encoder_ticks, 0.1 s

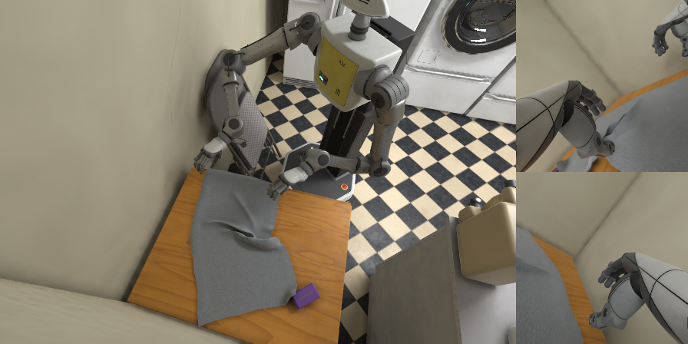R joints 61 36 -88 88 -17 -49 106, 757 -18 880, 54 15 -83, 79 24 56, 59, tips 12 13 134, 25 89 135, 6 88 135, -11 89 131. L joints -8 18 -24 126 -34 -50 42, 546 249 884, 62 10 -78, -78 -4 -62, 58, tips 13 -13 134, 25 -88 135, 6 -88 135, -11 -89 131. Torso joints 724. Camera 846 658 1889, -24 -46 -86, -87 49 -2
2743,2459,1041,3052,1854,1486,3253,59,12,13,134,25,89,135,6,88,135,-11,89,131,1958,2249,1777,3483,1663,1482,2531,58,13,-13,134,25,-88,135,6,-88,135,-11,-89,131,724

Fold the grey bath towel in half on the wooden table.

2683,2478,1051,3088,1764,1407,3294,59,12,13,134,25,89,135,6,88,135,-11,89,131,1898,2148,1710,3438,1405,1477,2661,58,13,-14,134,25,-87,135,6,-87,135,-11,-89,131,724
